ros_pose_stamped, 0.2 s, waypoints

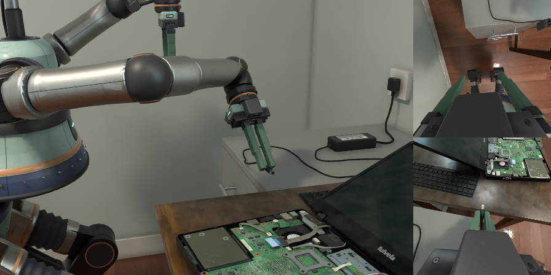R 544 -335 48, 12 -66 -74, -99 -12 -5, 10. L 402 19 206, 0 0 -100, 0 -100 0, 80. Camera 236 -1161 394, 21 93 -31, 97 -22 -2
right_pose: {position: {x: 0.5438, y: -0.3349, z: 0.0477}, orientation: {x: 0.692, y: -0.626, z: 0.285, w: 0.221}}
right_gripper: {position: 0.0098}
left_pose: {position: {x: 0.4024, y: 0.0187, z: 0.2061}, orientation: {x: 1.000, y: 0.001, z: 0.000, w: 0.000}}
left_gripper: {position: 0.0800}

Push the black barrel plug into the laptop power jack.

right_pose: {position: {x: 0.5155, y: -0.3770, z: 0.0432}, orientation: {x: 0.694, y: -0.623, z: 0.279, w: 0.228}}
right_gripper: {position: 0.0003}
left_pose: {position: {x: 0.4025, y: 0.0187, z: 0.2063}, orientation: {x: 1.000, y: 0.001, z: 0.001, w: 0.000}}
